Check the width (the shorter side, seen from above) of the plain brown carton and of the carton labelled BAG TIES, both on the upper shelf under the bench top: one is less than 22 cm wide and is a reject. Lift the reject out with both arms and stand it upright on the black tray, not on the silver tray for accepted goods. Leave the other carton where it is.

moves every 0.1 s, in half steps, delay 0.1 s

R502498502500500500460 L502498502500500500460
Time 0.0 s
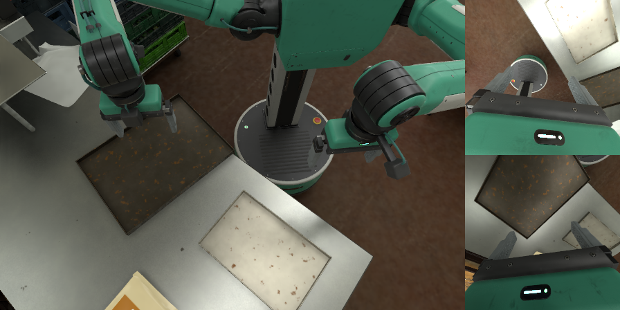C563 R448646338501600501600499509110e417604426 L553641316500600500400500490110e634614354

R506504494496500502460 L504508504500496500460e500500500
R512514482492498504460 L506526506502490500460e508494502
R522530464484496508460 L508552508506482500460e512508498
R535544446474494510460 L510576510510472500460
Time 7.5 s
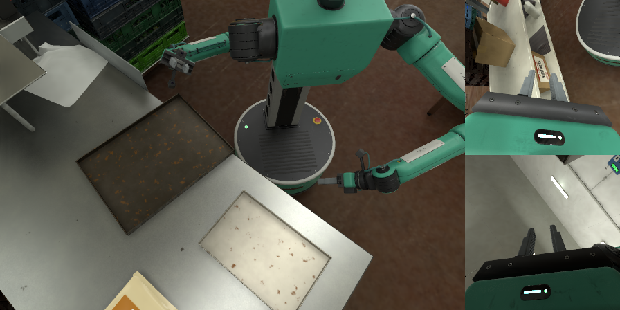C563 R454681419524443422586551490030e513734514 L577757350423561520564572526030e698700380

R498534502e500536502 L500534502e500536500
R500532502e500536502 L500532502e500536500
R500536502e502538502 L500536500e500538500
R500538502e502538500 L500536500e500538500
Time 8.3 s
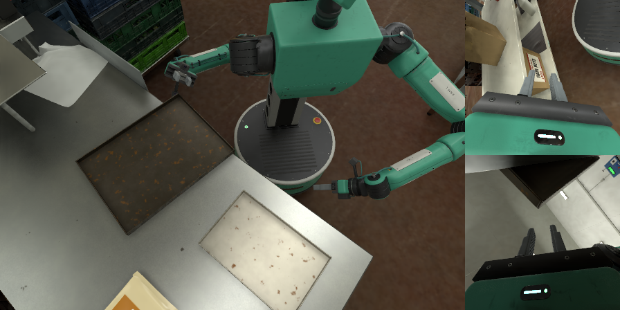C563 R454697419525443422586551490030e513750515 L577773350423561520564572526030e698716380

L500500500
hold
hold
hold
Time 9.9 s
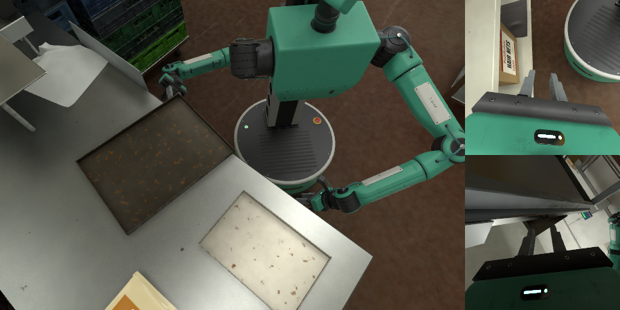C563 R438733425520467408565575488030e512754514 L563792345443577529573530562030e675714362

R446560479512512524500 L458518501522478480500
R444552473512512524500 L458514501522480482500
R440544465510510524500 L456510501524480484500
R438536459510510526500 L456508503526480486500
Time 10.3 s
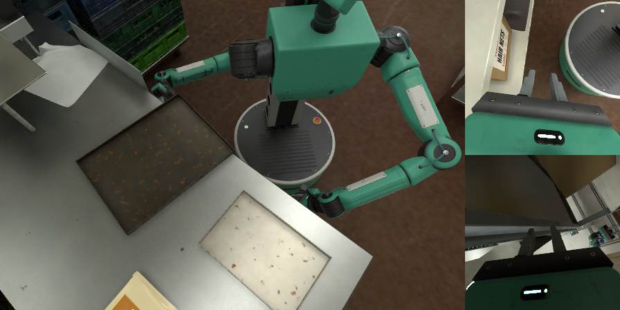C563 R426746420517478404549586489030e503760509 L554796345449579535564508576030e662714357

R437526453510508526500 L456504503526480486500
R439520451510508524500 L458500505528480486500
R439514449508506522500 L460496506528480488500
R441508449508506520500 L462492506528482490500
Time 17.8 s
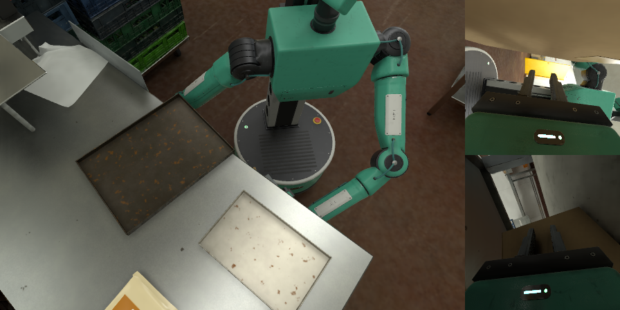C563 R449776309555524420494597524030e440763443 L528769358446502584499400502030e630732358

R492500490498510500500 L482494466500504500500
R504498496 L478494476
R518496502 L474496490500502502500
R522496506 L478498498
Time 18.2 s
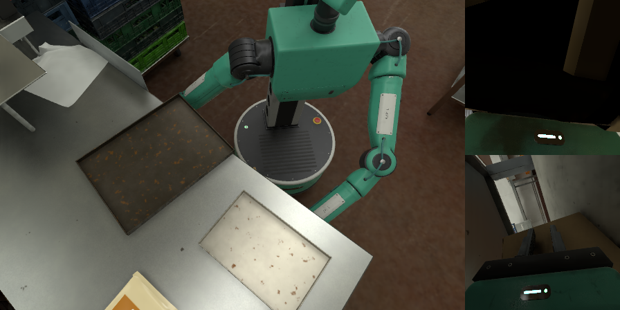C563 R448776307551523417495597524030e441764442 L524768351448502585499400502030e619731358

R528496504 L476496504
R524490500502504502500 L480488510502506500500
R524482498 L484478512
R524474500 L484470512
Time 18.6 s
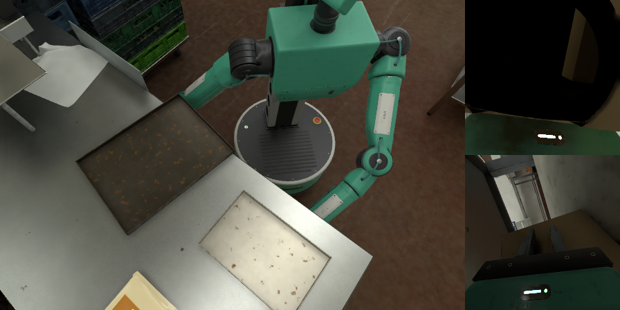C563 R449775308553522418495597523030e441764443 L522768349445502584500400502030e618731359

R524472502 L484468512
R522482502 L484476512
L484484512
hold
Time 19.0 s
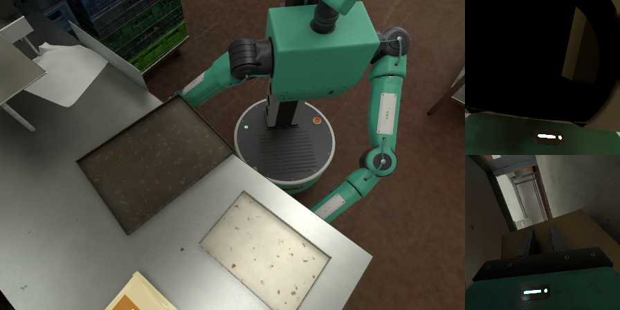C563 R449771308553523418495597523030e438762443 L523764349445501584500400501030e620729358

hold
R530496502 L490490516
R540496506502504502500 L498492520500506500500
R556496511502502502500 L512492528500504500500
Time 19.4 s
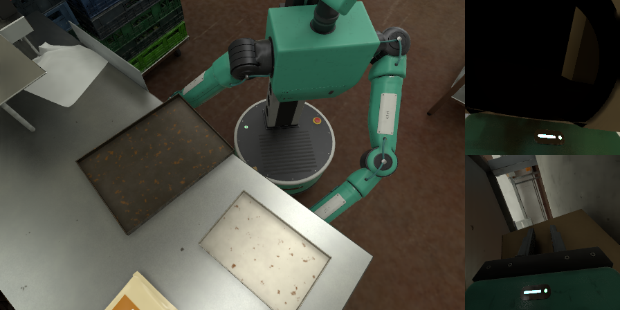C563 R450771308553523418495597524030e438762443 L523764350445501584500400501030e621729358

R574496515502500502500 L526492536498502498500
R590498519502498502500e510506518 L539492544498500498500
R602498525502496502500 L547492551500500500500
R610498527502496502500 L553492555500500500500e574490503
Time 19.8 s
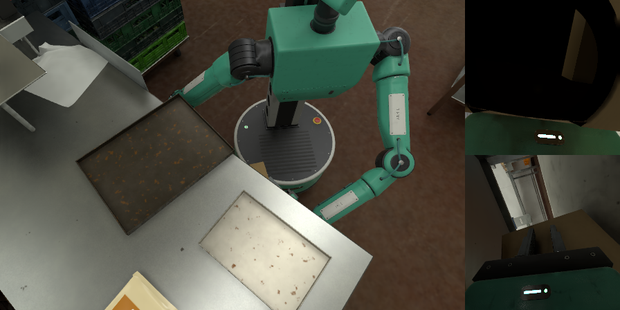C563 R460771311557523421493597523030e440763446 L531764356441501581500400501030e637730357

R614498529502496502500 L555492555500498498500
R614498529502496502500 L555492555500498498500
R614498531502496502500 L553492553500498500500
R614498533502496502500 L553492553500498500500
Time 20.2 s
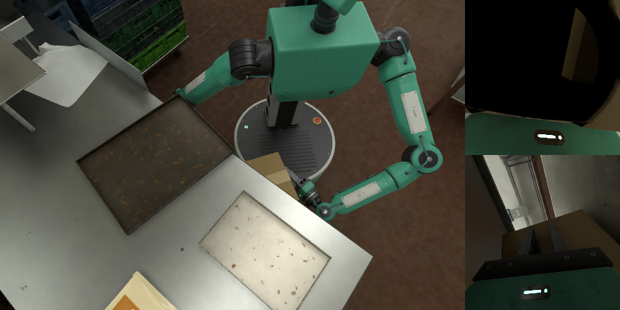C563 R480771316563522425492597522030e441764449 L547764367435501576500400501030e660729361

R612500533502496502500e506504506 L553492553500500498500
R612500535502496502500e510506504 L551492551500500498500
R612500535502496502500e510508500 L551492551500498498500
R614498537502496502500e512512496 L551492551500498498500
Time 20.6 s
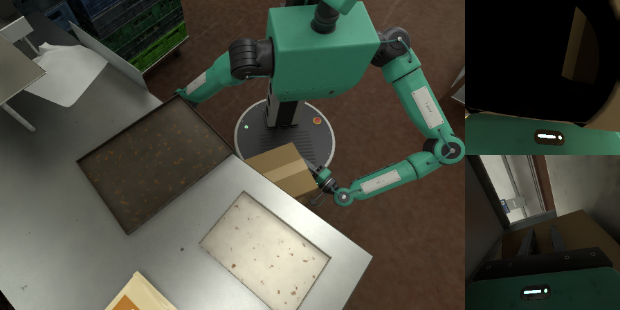C563 R499771322568522431490597521030e443765450 L562764378429500571500400501030e680728370

R612500537502496502500e520518496 L551492551500498500500
R610500539502496502500 L549492551500498498500
R610500539502496502500 L549494549500498498500
R608500539502496502500 L547494547498498500500
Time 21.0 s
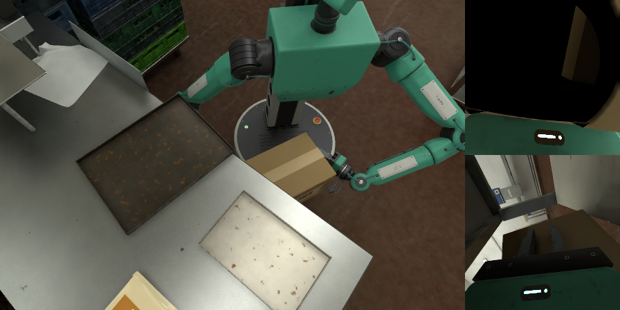C563 R519771328574522437488597521030e444767448 L577764389424501564500400501030e698725383

R609498541502496504500 L547494547500498498500
R609498541502496502500 L547492549500498498500
R609498541500494502500 L545494547500498498500
R607498543500494502500 L545494547500498498500
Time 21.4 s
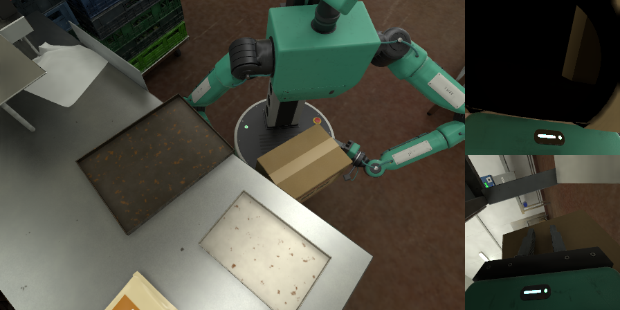C563 R539771335579523443486597520030e451772445 L591764400418500558500400501030e712721398

R607498545500496502500 L545494547500498500500
R607498545500494502500 L543494547500498500500
R607498543500494502500e586540505 L541494545498496498500
R607498545500494502500 L541494545500496498500
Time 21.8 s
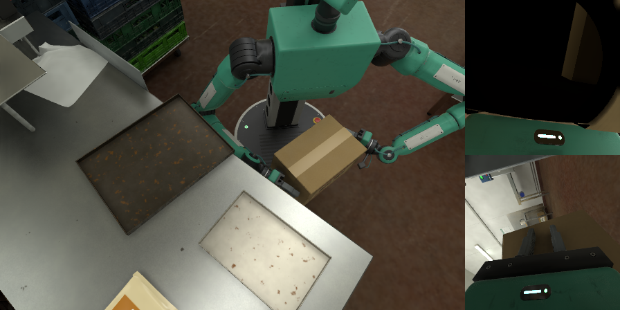C563 R558771342584523451485597518030e462779443 L604764411414500551500400501030e723715416

R605498547500494504500 L541494545500496498500
R603496547500494502500 L539494542498496498500
R599496545500494502500 L536494540498496498500
R588498541500496504500e580522513 L526492534500498498500
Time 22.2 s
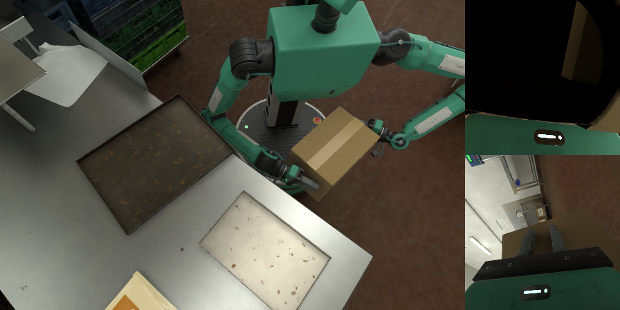C563 R578771349588522459483597517030e474784441 L616764423409501542500400501030e729707435

R574498537502498504500 L518494524500500498500
R556498529502500502500 L506494514500502498500
R540498524500502502500 L496494506500504498500
R526498520 L490494500
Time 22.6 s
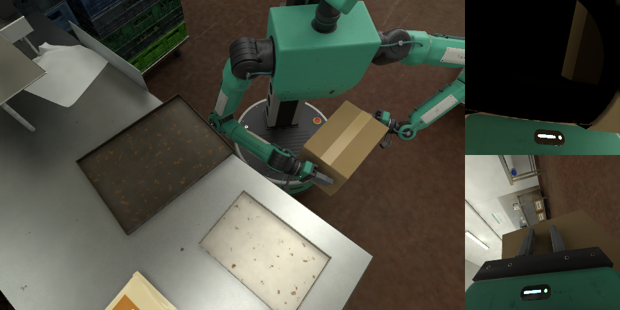C563 R590771353591523465482597516030e482787439 L624764430407500536500400501030e731700446

R520498518
hold
hold
R516496516 L484492494
R516490516e534500526 L484486494e498504480
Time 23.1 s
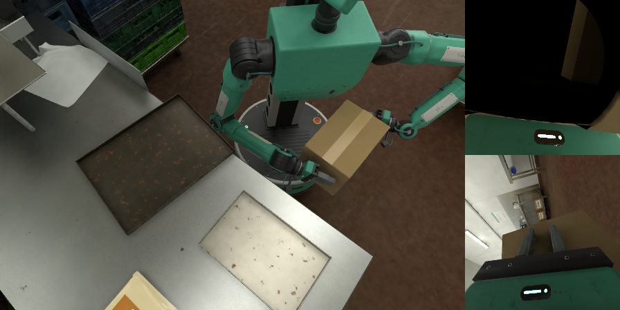C563 R592771354591523465482597516030e483787439 L625764430407500536500400501030e731700448

R516484516e534492526 L484480494e498496478
R516476516e534484526 L484472494e498490478
R516470516e534478526 L484466494e498484480
R516462516e534470526 L484460494e498476480
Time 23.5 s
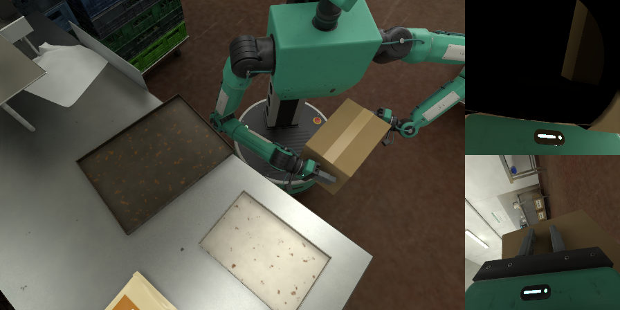C563 R592768354591523465482597516030e483784439 L625761430407500536500400501030e731697448

R516456516e534466524 L484454494e498470480
R516450516e536466524 L484446494e498466482
R516448516e538468524 L484444492e498466486
R516450514e538468524 L484448492e498468484
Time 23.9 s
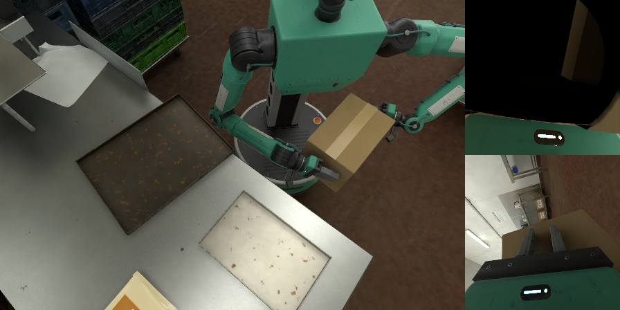C563 R592759354591523465482597516030e484776439 L625752430407500536500400501030e731688448

R516456516e534466524 L484452494e498470480
R516460516e532466524 L484454494e498472480
R516460516e534466524 L484454494e498472480
R516456516e534466524 L484454494e498470480
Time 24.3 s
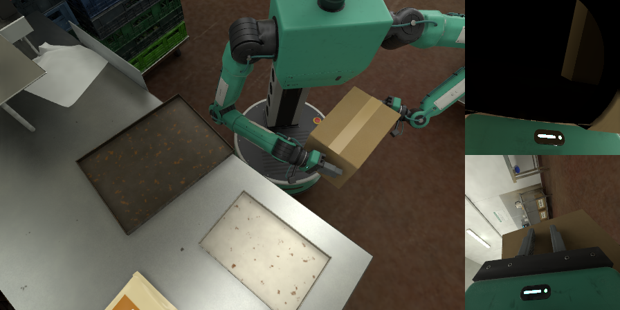C563 R592749354591523465482597516030e484767439 L625742430407500536500400501030e731679449

R516458516e534466524 L484456494e498472478
R516458514e534466524 L484454492e498472480
R516460514e534466524 L484454492e498472478
R516460516e532466524 L482456494e498472478
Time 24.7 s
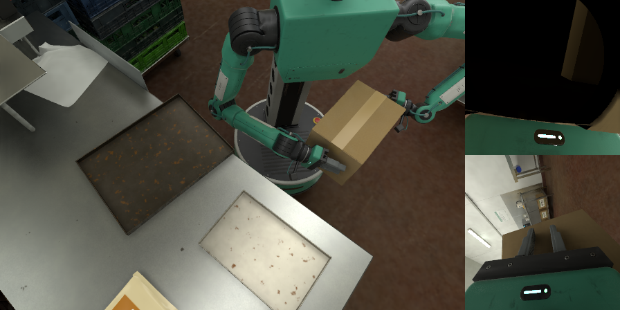C563 R592740354591523465482597516030e484758439 L625733430407500536500400501030e731670449

R516458516e534466524 L482454494e498470480
R516456516e534466524 L484452494e498470480
R516458516e534466526 L484454494e498472480
R516460516e534466526 L484456494e498472478
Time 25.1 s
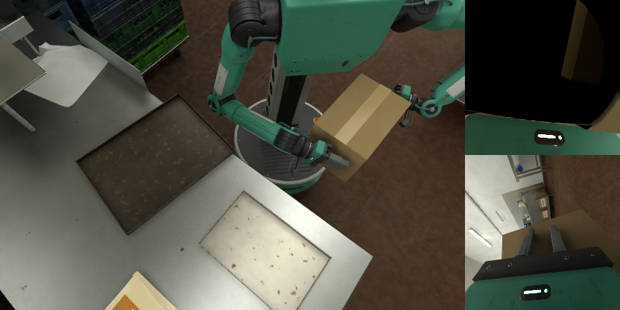C563 R592732354591523465482597516030e484749439 L625724430407500536500400501030e731661449

R516456516e534466524 L484452494e498470480
R516456516e534466524 L484452494e498470480
R516458516e534466526 L482454494e498472478
R516460516e534466526 L484458494e498472476
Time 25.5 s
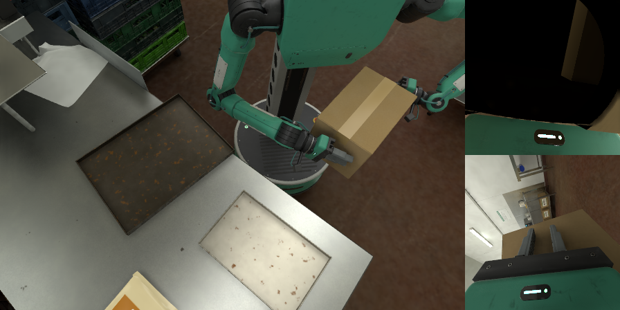C563 R592722354591523465482597516030e484740439 L625715430407500536500400501030e731652449

R516458516e534466524 L484454494e498470478
R516458516e534466524 L484454494e498472480
R516456516e534466524 L482454494e498472480
R516456516e534466524 L482452494e498470480
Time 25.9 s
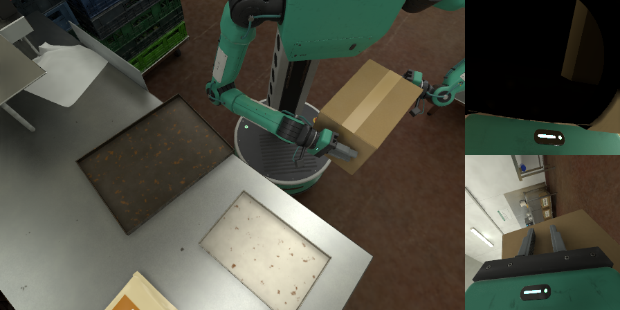C563 R592714354591523465482597516030e484731439 L625707430407500536500400501030e731643449

R516456516e536466526 L484452494e498470480
R516458516e536466526 L484454494e498470478
R516460516e534466526 L484456494e498472478
R516458516e534466526 L482454494e498472480
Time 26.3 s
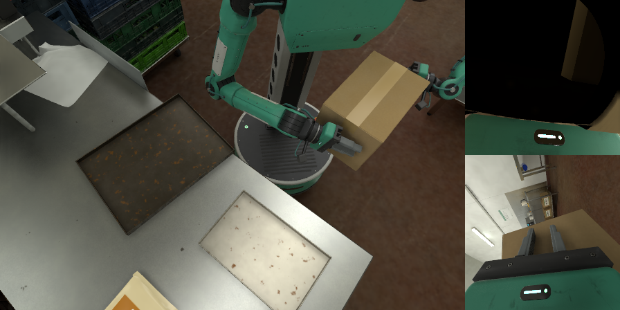C563 R592705354591523465482597516030e484722439 L625698430407500536500400501030e731634449

R516458516e534466526 L482454494e498470480
R516456516e534466526 L482452494e498470480
R516456516e534466526 L484452494e498470478
R516458518e534466526 L484454494e498470478
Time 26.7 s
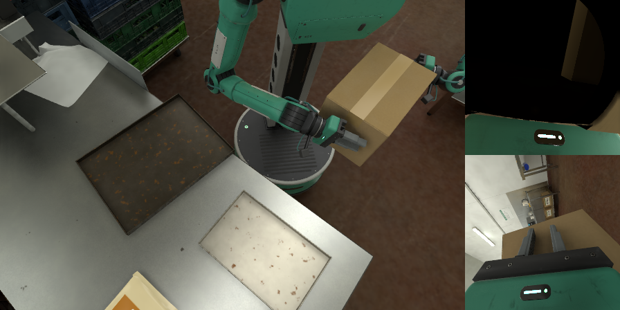C563 R592696354591522465482597516030e484713438 L625689430407500536500400501030e731625449

R516460516e534466526 L484456494e498472478
R516464516e532466526 L482460494e498474476
R514470516e530466528 L482466494e496478472
R514478518e532478528 L482474494e498488474
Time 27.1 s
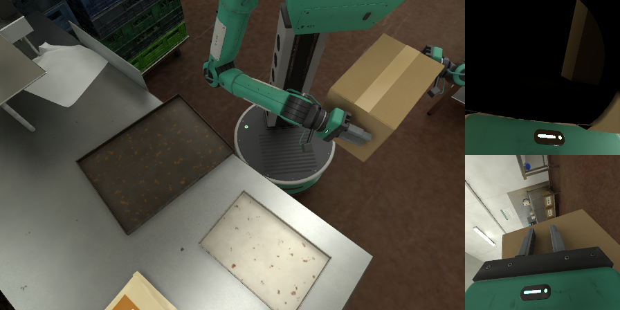C563 R592687354591522465482597516030e484704439 L625680430407500536500400501030e731616448

R516486518e534492526 L482482496e498498478
hold
L484492494
R516496516
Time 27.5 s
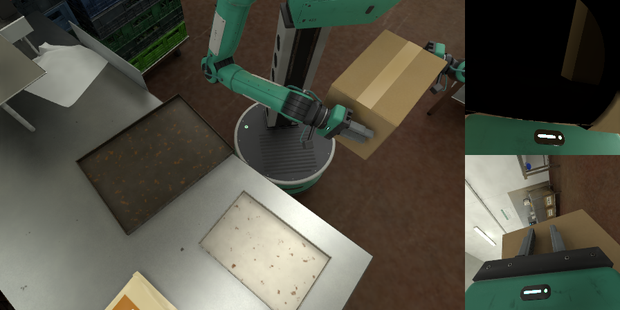C563 R592685354591522465482597516030e483700439 L625678430407500536500400501030e731613447

hold
hold
R508496516 L474492494
R498496514 L464490492
R484494510500504504500 L448490487500506498500
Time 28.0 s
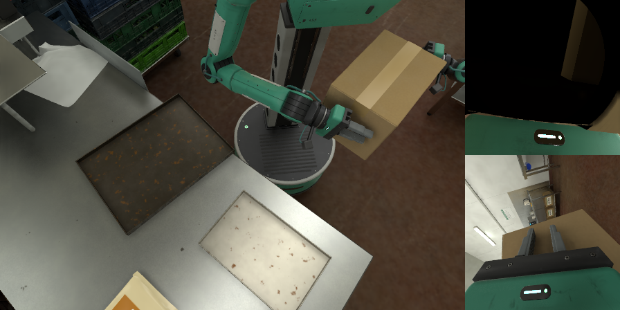C563 R591684354591522465482597516030e482700439 L624677430407500536500400501030e731614447

R470492506 L430488485
R450492501500504502500 L412486481498506498500
R438490499500504502500 L398482477
R428488499 L392482477
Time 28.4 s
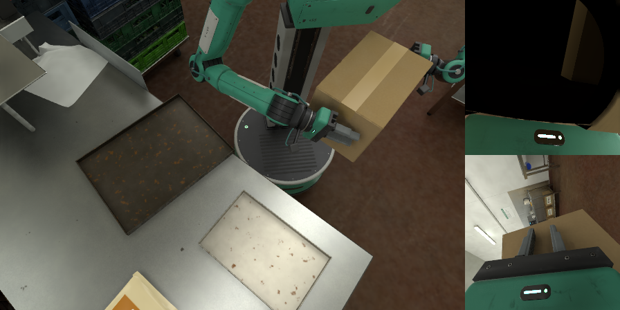C563 R579683351592522467482597515030e473697437 L611676428406500534500400501030e730619440

R426488501 L392480477500508498500
R426488501 L394480477
R426486501 L394480477
R424486501500508504500 L396480475498510498500
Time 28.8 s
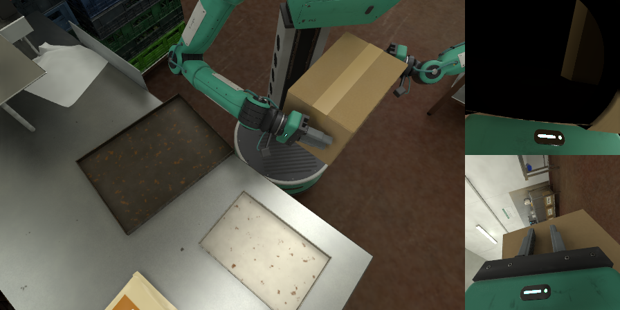C563 R558680347592522467482597515030e456689437 L590673424406500534500400500030e724632424

R424488501 L398480475
R424490501502510506500 L398482473498512496500
R424490501502510506500 L400482473
R426490499 L400482473496512498500
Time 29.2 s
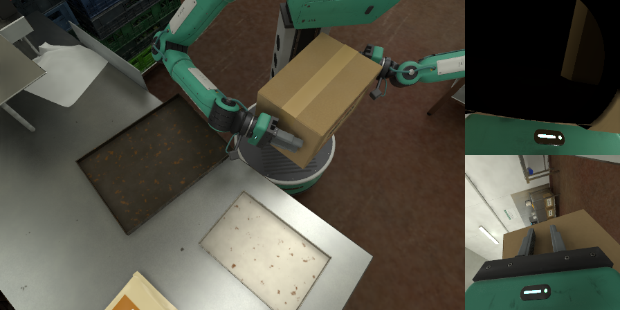C563 R538677343591522466483597515030e444680440 L571670419406499535500400500030e713644406

R426490499502510506500 L400484471496512498500
R426490499502510506500 L402482471498512496500
R426490497502510506500e480476528 L402482469498512496500e387486385
R426490497502510506500e482478524 L402484469498512496500
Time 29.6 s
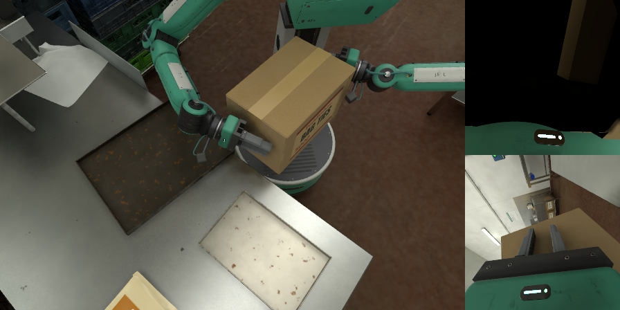C563 R517674339591521463483597515030e437674445 L552667415407499537501400500030e695651388

R426490497504510506500e480476520 L404486469498512496500
R428490495504510506500 L402486469496512496500
R428490495502510506500 L404488467496512496500e383464417
R428492493502510506500 L404488467498512496500e385460425
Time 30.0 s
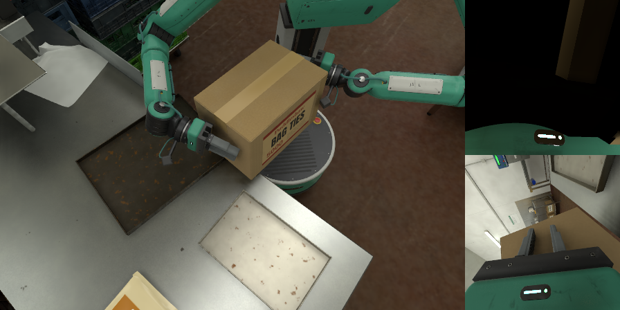C563 R496672335589521461484597516030e434671448 L533665410408499540501400500030e676652374

R428492491504510506500 L404488465498512496500
R428492491502510506500 L404488465496512496500
R428492491502510506500 L404490467496514496500
R428494489502510506500 L404490467
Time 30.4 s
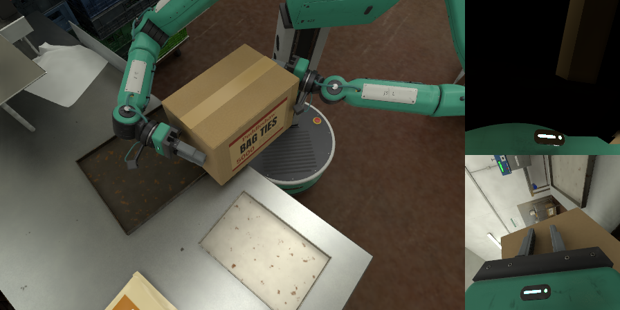C563 R475671330588521458485597516030e431668446 L514664404410499543500400500030e656651364

R430494487502510506500 L404492465496512498500e387448459
R430496487502510506500 L404492465496514498500e386446465
R428498485502510506500 L402492463e386450475
R428498485502510506500 L402492463496512496500e386452481
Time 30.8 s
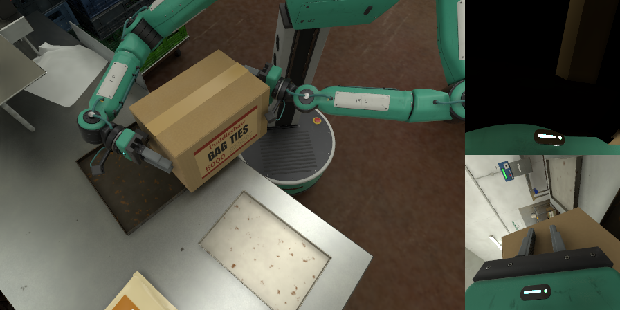C563 R454670325587521456485598517030e428664441 L496663398411499545501400499030e637648360

R430500483504510508500 L404494463496512496500
R436502483504510506500 L410496465496512496500
R444500483502510506500 L416496467
R458502487 L430496471496512498500
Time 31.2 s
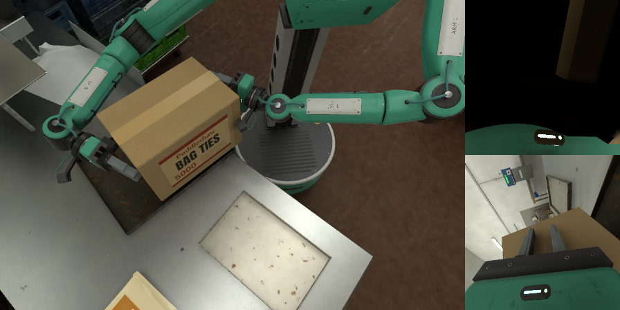C563 R435671320586521454486597517030e424659432 L478664391412499547500400499030e619645359

R472500492 L442496475
R488500498 L458494483
R502500502 L470494488
R512500504 L482494490
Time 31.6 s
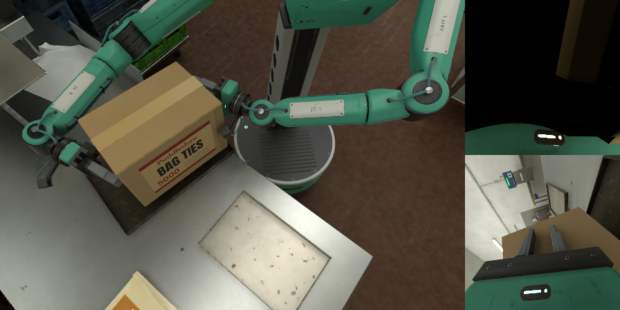C563 R426671317586521453486597517030e423655425 L469664388412499547501400499030e608644360

hold
hold
hold
R520504508 L488500494
R518512508504508508500 L488504494
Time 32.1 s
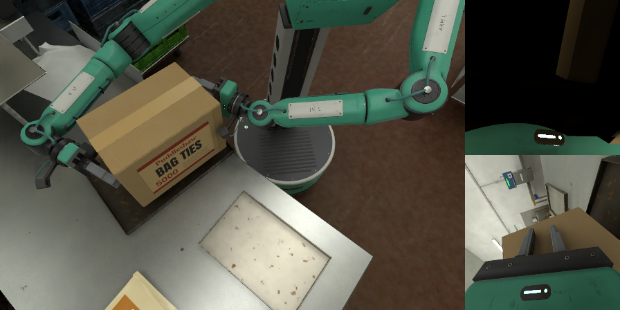C563 R425671317586521453486597517030e423655424 L468664387412499548501400499030e607643361

R518522508506508508500 L488508494500510500500
R518528508508508510500e504510516 L488512494504510502500
R518530508508506510500 L488514494504510502500
R518532510508506510500 L488516494504510502500
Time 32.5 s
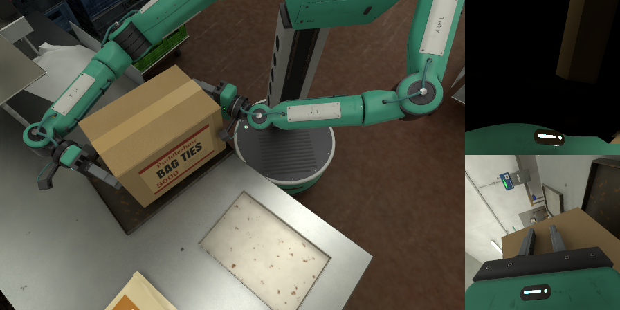C563 R425675317585524454483597520030e423656424 L468667387412496548502400497030e607647362

R518528510 L488516494
R520524508 L488516494
R520520506 L488512494
R520516506 L488510494
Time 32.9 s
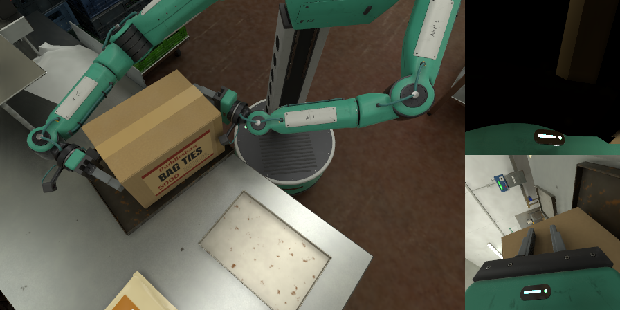C563 R424681317585527455482596523030e424656423 L468672387412493548504400494030e606652365

R520512508 L490506494
R520510508 L490502494
R520508508
hold
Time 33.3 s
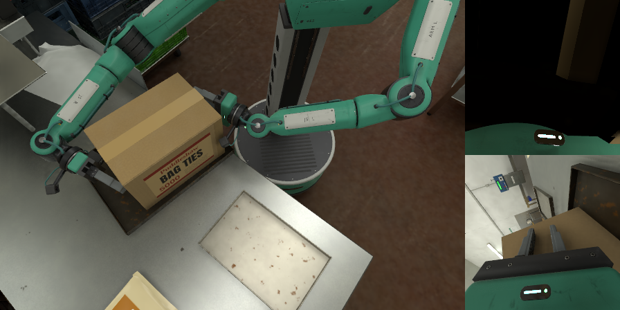C563 R425684317585528455481595523030e424657423 L468675387412493547504400494030e606653366

hold
hold
R508500498 L498494502
R498498492 L508492510
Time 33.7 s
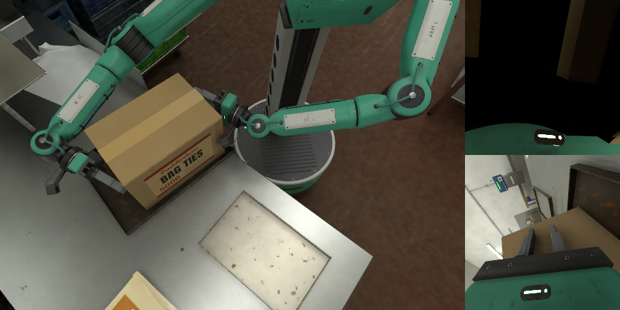C563 R425684317585528455481595524030e424657422 L468675387412494547504400494030e606653366

R492496488 L514490518
R486494488 L522494520
R476486486500504502500 L536492524
R466472484500504502540 L548484527500502500540
